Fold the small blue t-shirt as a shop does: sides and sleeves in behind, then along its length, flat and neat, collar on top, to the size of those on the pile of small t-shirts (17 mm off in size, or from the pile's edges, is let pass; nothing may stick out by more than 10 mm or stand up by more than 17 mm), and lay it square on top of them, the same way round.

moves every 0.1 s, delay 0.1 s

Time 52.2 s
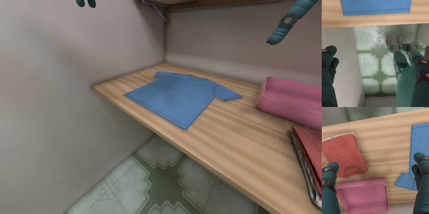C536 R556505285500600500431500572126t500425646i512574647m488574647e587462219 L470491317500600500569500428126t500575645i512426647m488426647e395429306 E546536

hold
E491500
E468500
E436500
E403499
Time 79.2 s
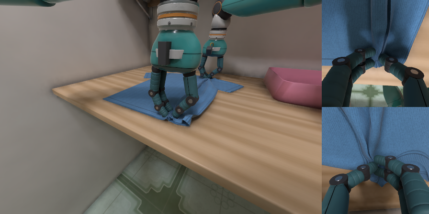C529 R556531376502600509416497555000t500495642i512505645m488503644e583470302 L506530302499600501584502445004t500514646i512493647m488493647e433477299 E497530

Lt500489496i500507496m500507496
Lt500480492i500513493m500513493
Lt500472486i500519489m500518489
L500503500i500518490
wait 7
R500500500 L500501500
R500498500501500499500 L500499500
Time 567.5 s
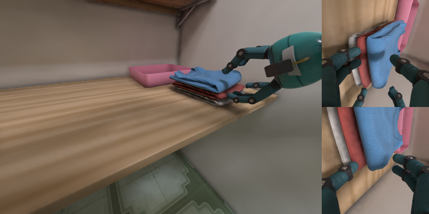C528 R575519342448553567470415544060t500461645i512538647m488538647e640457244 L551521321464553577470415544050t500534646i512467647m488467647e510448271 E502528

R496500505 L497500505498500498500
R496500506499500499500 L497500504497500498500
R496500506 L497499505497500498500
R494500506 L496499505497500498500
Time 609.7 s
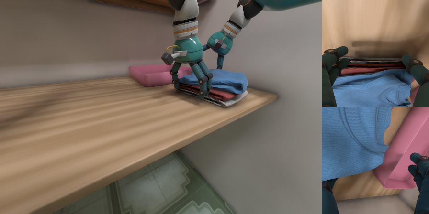C528 R548521378459585532420449531118t500432646i512567647m488567647e602468291 L526530336520597515439501579094t500557645i512445647m488445646e448448304 E502528

R498501498 L503499500
R499501500 L501500499t500499500
R501501501t500503500 L499500498
R502501503 L498501498
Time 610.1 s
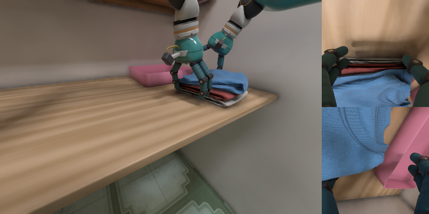C528 R548521378458585531420449532118t500433646i512567647m488567647e602468291 L526530335521597515439501579094t500557645i512445647m488446647e448448304 E502528

R501503503 L498502498
R500504502t500499500 L499504498
R500507501 L499506499
R499510501t500498500 L499507500
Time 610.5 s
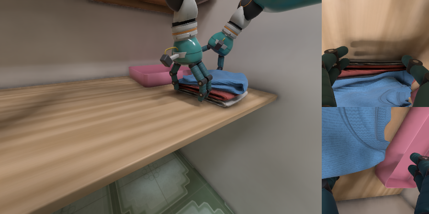C528 R548521379458585532420449533116t500435646i512567647m488567647e602468291 L526531334521597515439501580094t500556645i512445647m488446647e447448304 E502528

R499512501t500497500 L500506501
R499514501 L500504501
Rt500496500 L501503502
R498514499t500495500
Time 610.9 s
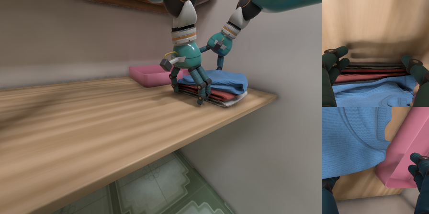C528 R548522379460586531420450533115t500435646i512567647m488567647e601469292 L525533334521597515439501580094t500556645i512445647m488446647e447450304 E502528

R497514498t500494499 L502501504
R496514497t500493499 L503500504
R496514496t500493498 L503500504
R496514496t500493498 L503500504
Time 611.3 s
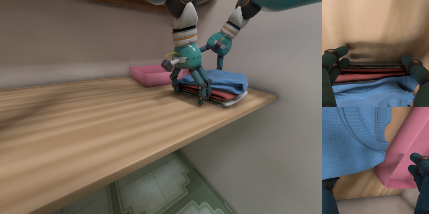C528 R548521379461586532419451532116t500434646i512567647m488567647e601468292 L526533335521597515439501579094t500556645i512445647m488446647e448450304 E502528

R496515496t500493498 L503500503
Rt500493498 L503500502500501499500
R497515496498501504500
Rt500493499 Lm500499500
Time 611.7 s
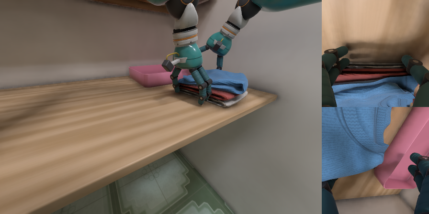C528 R547521379461586532419451531118t500433645i512567647m488567647e601468292 L527533335521597515439501579094t500556645i512445647m488446647e448450304 E502528

hold
Rt500492499
Rt500492498
R498515496
R498513497 L501499501
R499510498
R500506498t500492497 L500499500
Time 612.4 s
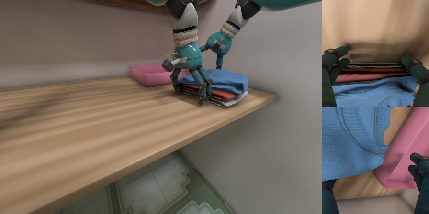C528 R547521379460586532419451531118t500432646i512567647m488567647e601468292 L527533335521597515439501579094t500556645i512445647m488445647e448450304 E502528

R502503499 L500499499
R503500500 L499499499
R504498501 L499500499
Rt500499500
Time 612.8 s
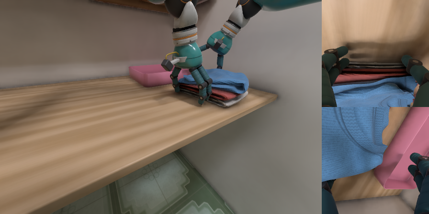C528 R548521378459586531420450533123t500427644i512567647m488567647e601468292 L526533335522596515440501580094t500556645i512445647m488445647e448450304 E502528

Rt500505502
R500500500t500506502
hold
hold
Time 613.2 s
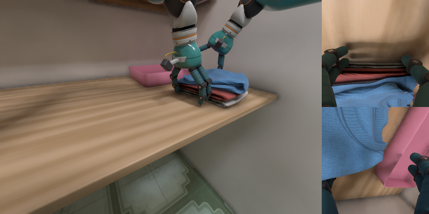C528 R548520378458585531421449533122t500429645i512567647m488567647e602468291 L526533335522596515440501580094t500556645i512445647m488445647e447450304 E502528

Rt500502500
hold
R502500502
R504499504t500501501
R505499505
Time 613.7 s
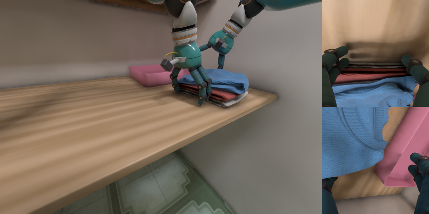C528 R549520379458585531421449533119t500432645i512567647m488567647e602468291 L526533335522596515440501580094t500556645i512445647m488445647e447450304 E502528

R504501504 Lt500501500
R503502503
R502502502
hold
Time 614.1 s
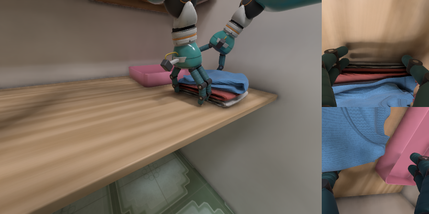C528 R550520381458585531421449533118t500432646i512567647m488567647e601469292 L526533335522596515440501580094t500556645i512445647m488445647e447450304 E502528

R501503501
R500505501
R500506500
R500507500
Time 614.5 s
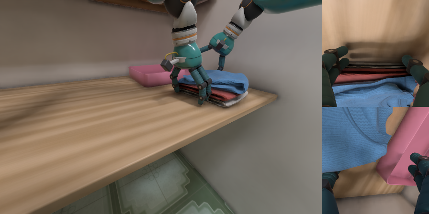C528 R550522381458585531421449533118t500432646i512567647m488567647e600469292 L526533335522596515440501580094t500556645i512445647m488445647e447450304 E502528

R499508500
hold
R500502500
Lt500500501
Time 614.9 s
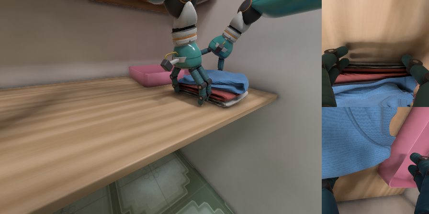C528 R550524381458585531421449533118t500432646i512567647m488567647e600471292 L526533335522596515440501580094t500556645i512445647m488445647e447450304 E502528

hold
Lt500499500
R499500499 L500500501
R498500499 L500501501
R498500498
R497501498 L500500501
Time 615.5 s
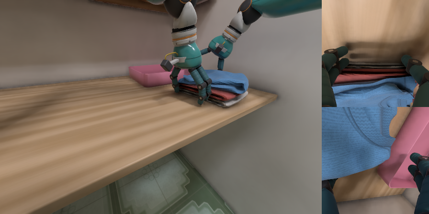C528 R550524380458585531421449533118t500432646i512567647m488567647e600471292 L526533335522596515440501580093t500555646i512445647m488445647e447450304 E502528

R497501498
R497501498 L501500501t500501500m500501500
R497501497 L501500501
R497501496t500500499e502496499 L501499501
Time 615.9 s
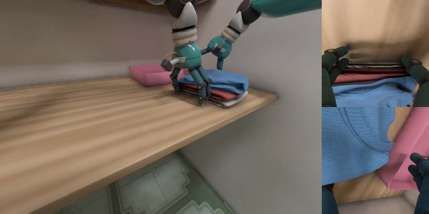C528 R549524380458585531421449533119t500432646i512567647m488567647e600471292 L526533335522596515440501580094t500556646i512445647m488445647e448450304 E502528

R497501496
R497501496t500499499 L501500501
R497501496
R497501497
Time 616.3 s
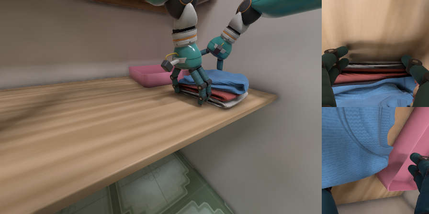C528 R548525379458585532420449532119t500431645i512567647m488567647e601470291 L526534335521597515440501580094t500556646i512445647m488445646e448451304 E502528

R497501497
Rt500501501
L502499502
hold
Rt500502501 Lm500502501
L500499503
R497502499499502501500 L499499503500500500500t500501499
R496502500499503501500 L499499504t500502499m500503500
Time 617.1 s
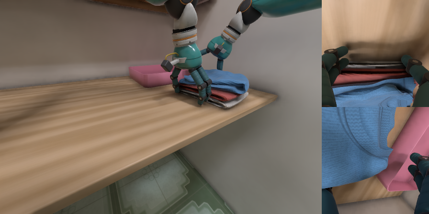C528 R548525378458585532420449532120t500431645i512567647m488567647e602470291 L526534335521597515440501580094t500555646i512445647m488444647e448451304 E502528

R496501500t500502501 L499499505500501499500
R496501501499503501500 L498499506501501499500
L498499507501501500500t500502500m500503500
R497502500499503501500t500503501 L499498506500501500500
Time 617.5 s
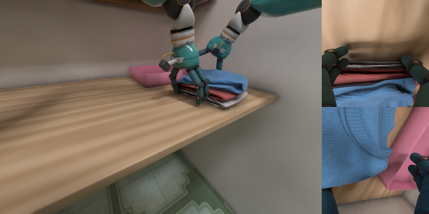C528 R548524379459585533421449534120t500430646i512567647m488567647e601470291 L525534336522597514442501581094t500556645i512445647m488444647e447451304 E502528

R497502500t500503500 L500498506500501499500
R497502500499503501500t500503500 L499498506501501499500t500502500
R497502500 L499499505501501499500
R497502500 L500499504m500504500
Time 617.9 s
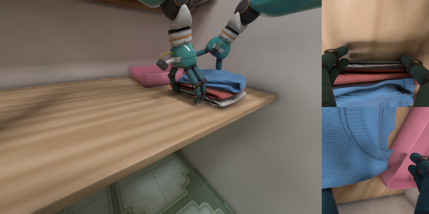C528 R548525380460585534422449536119t500431645i512567647m488567647e601470292 L524533338522597513444501583094t500556645i512445647m488445646e446452304 E502528

R497501500499502501500t500503501 L501499504500500500500m500504501
L501499504
hold
Lt500501501
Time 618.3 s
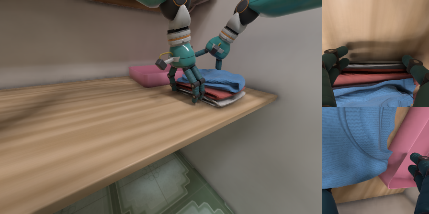C528 R548525380461585534422449537119t500431645i512567647m488567647e600470292 L523534338521597513445501584094t500556645i512445647m488445647e446452304 E502528

L502499502501500499500
Lm500503500
Lt500501500
hold
hold
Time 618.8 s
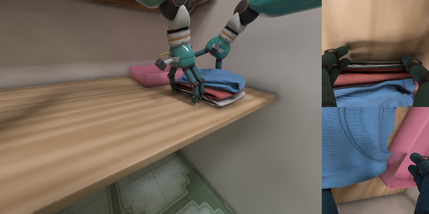C528 R548525380461585534422449536119t500431645i512567647m488567647e600470292 L523534338522597513445501584094t500557646i512445647m488445647e446452304 E502528

hold
Lt500500499
R500501500 L500499502
R502501503 L499499501
R505501505t500502501 L498499499
R507500505 L497500498m500501500
R507500505t500499500 L496500497m500499500
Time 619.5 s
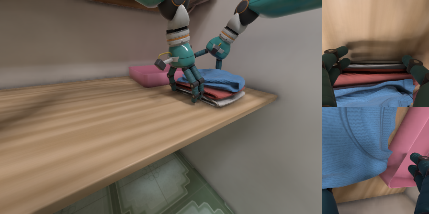C528 R549525381460585534422449537117t500434646i512567647m488567647e600470292 L523533338522597514445501584093t500557645i512445647m488447647e445452304 E502528

R505500505 L497500497t500499500m500498500
Rt500498499
R501500501
Lm500499500
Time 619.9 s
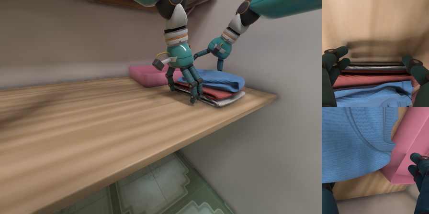C528 R551525383460585534423449538118t500433646i512567647m488567647e598471293 L522533337522596514445501584093t500556645i512445647m488446647e443451304 E502528

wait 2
R501500501 L499499499
R502500502
R503500503 L499499500
R503500503 L499499500
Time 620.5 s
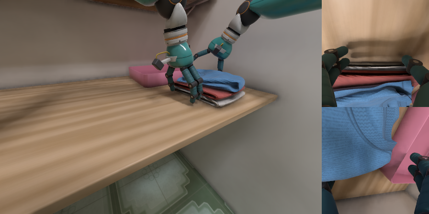C528 R552525384460585534423449538119t500432645i512567647m488567647e598471293 L522533337522597514445501584093t500556645i512445647m488446647e443451304 E502528

R503500502 L498498499
R503500502
R503500503 L499498500
R503500503 L499497500
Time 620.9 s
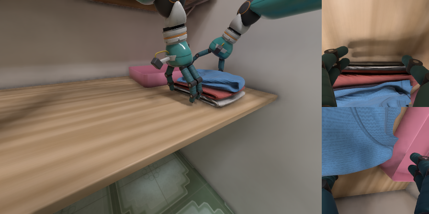C528 R553525385460585534423449538119t500432645i512567647m488567647e597471293 L521532337522596514445501584093t500556645i512445647m488446647e442450304 E502528

R502499502 L499495500
R503497501 L499494499
R503493499 L499490498
R504489498 L499486498
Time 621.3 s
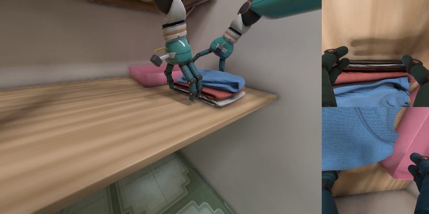C528 R554524386460585534423449538119t500432645i512567647m488567647e597470293 L520530337522597514445501584093t500556645i512445647m488446647e441448304 E502528

R503486497 L500483498
R503485497 L500482499
R503490498 L500488499
R501497499
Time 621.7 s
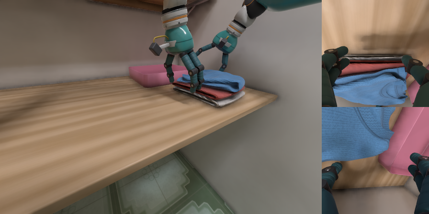C528 R556518384460585534423449538119t500432645i512567647m488567647e599468292 L520523336522596514445501584093t500556645i512445647m488446647e440445303 E502528

hold
hold
R501493499499501500500t500505500i500496500m500496500 L500492500t500504501i500496500m500496500
R502486497t500506500i500495500m500495500 L501485499t500506501i500494500m500494500
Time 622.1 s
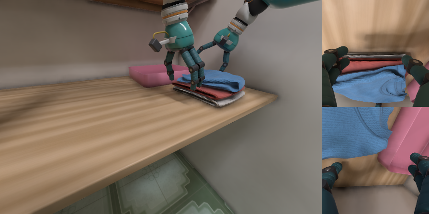C528 R556518384460585534423449538119t500432645i512567647m488567647e600468292 L520522336522597514445501584094t500556645i512445647m488446647e440445303 E502528

R503483495497502499500 L502482499500499502500
R503483494495503498500t500499500i500501500m500501500 L503483500500498503500t500503500
R502483494494503498500t500503502i500497501m500497501e497484501 L506482500500498503500
R503484493494504499500t500501500i500498500m500498500 L508481500500498503500e512488497
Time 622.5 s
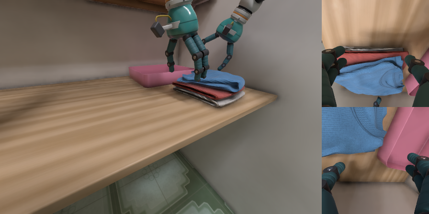C528 R557510382463588531423453543110t500436646i512564647m488563647e600464292 L521515336519597514444499583105t500562646i512440647m488440647e442441302 E502528

R503485491494504498500t500504501i500496501m500496501e499490500 L509481500500498503500e515487496
R503486489495503498500t500511501i500491501m500491501e502490499 L510482500500498503500
R503490489494503498500t500501500i500499500m500499500 L509488500500498503500
R504490491494504498500t500507500i500495500m500495500 L510488502500498502500
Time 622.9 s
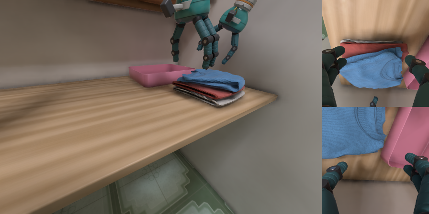C528 R559504378467591525425458551097t500443647i512557648m488557648e600458292 L525507336515598515441497581105t500562646i512440647m488440647e448436301 E502528

R502494490494504498500t500494499i500504499m500504499 L510490502500498503500
R503496489494505498500t500495499 L511492502501498503500
R504497488494505498500 L512494502502498503500
R504497487494505498500 L512495503501498503500
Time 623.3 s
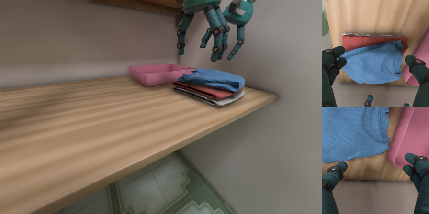C528 R560501373471594519428466560103t500440646i512559647m488559647e600455292 L530502337510598516439494579105t500562646i512440647m488440647e455434300 E502528

R504498487494505498500 L512496503501498502500
R504498487494505498500 L512496503501498502500
R503498487494504498500 L513496503502498502500
R504498488495504498500 L513496502501499502500
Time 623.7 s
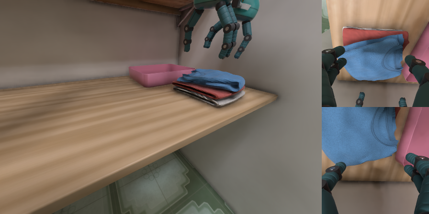C528 R562500367475596513431473568105t500438646i512560647m488560647e602453290 L535501338506598517437490577105t500562646i512440647m488440647e463434298 E502528

R503499488495504499500 L512497502501499502500
R503500489495503499500 L510498502501499502500
R503501490496503499500 L509499503501499501500
R503501492497503498500 L509500503501499501500
